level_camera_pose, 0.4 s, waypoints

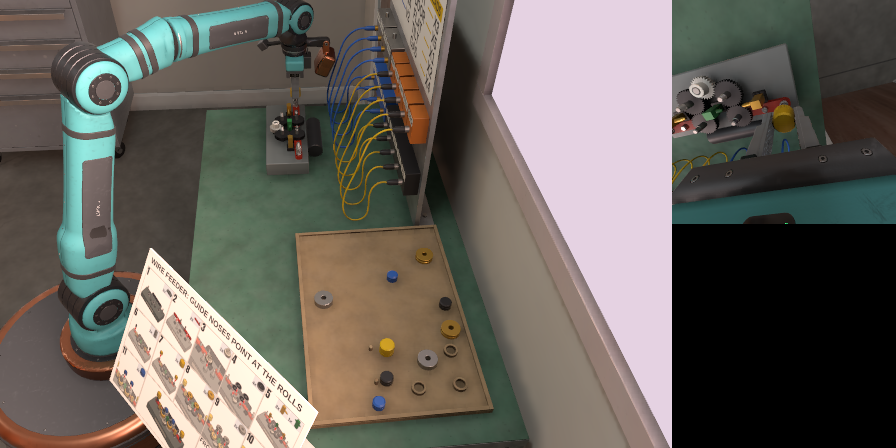R -97 914 1432, 0 100 0, -7 0 100, 29. Base. Camera 1018, 1 71 70, 100 -2 0
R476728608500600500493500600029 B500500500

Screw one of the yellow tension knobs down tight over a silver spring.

R476728608500600500577500564000
